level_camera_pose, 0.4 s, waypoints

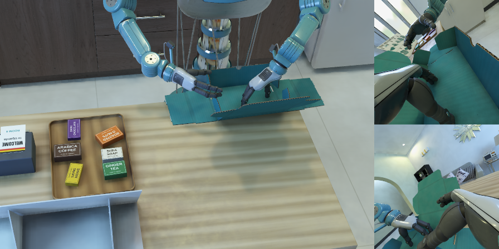R 152 1301 1421, 95 24 22, 25 -13 -96, 96, tips 15 -12 123, 21 106 124, 4 106 126. L 313 1406 1447, -1 100 -2, 84 1 54, 88, tips 15 6 124, 21 -98 126, 4 -97 125. Base. Camera 2222, 4 73 68, 100 -5 0
R538825605595524522525487404096t500500500i500500500m500500500 L578851612499600498584501554088t500500500i500500500m500500500 B500500500

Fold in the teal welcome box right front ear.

R543832606597509522523486404096 L579854612500600500584500554086t500497501i500501500m499499501
